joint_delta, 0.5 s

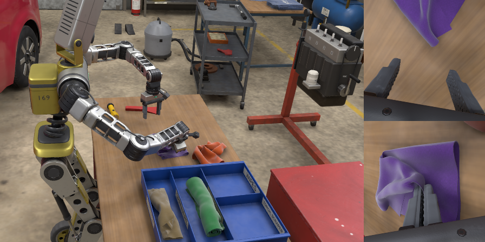R joints 57 34 -74 79 92 -58 20, 497 -65 36, 4 59 -81, 24 -79 -57, 2. L joints 85 33 -94 105 85 -85 7, 415 101 127, -1 0 -100, -90 -43 0, 70. Torso joints 431. Base. Camera 67 -1705 1130, 23 84 -49, 97 -23 7

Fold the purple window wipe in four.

R497502504497506501491498 L501496501499501500502500 B500500500
